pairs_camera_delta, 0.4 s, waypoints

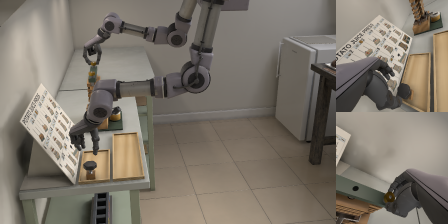R -367 -245 1882, 2 93 37, -99 -2 10, 20, tips 13 28 124, 22 65 125, 5 62 124, -11 40 60, -27 38 55. L -286 132 1372, 2 93 38, 80 21 -56, 54, tips 15 -12 124, 24 -81 125, 5 -81 125, -11 -40 66, -27 -38 59. Base. Camera 757, -2 -93 -37

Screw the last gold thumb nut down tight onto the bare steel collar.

R: position x=+0 y=-1 z=-2 rotation rx=+1.1 ry=+47.1 rz=+18.7 grip=-15 thumb thumb_x=+6 thumb_y=+20 thumb_z=-6 index index_x=-1 index_y=-9 index_z=-3 middle middle_x=+0 middle_y=-8 middle_z=-3 ring ring_x=+0 ring_y=+1 ring_z=-4 little little_x=+0 little_y=+1 little_z=-3 | L: position x=-1 y=+0 z=-1 rotation rx=+0.0 ry=+0.0 rz=+0.1 grip=-1 thumb thumb_x=+0 thumb_y=+0 thumb_z=+0 index index_x=+0 index_y=+0 index_z=+0 middle middle_x=+0 middle_y=+1 middle_z=+0 ring ring_x=+0 ring_y=-1 ring_z=-1 little little_x=+0 little_y=+0 little_z=-1 | base forward=+0 left=+0 turn_left=+0.0
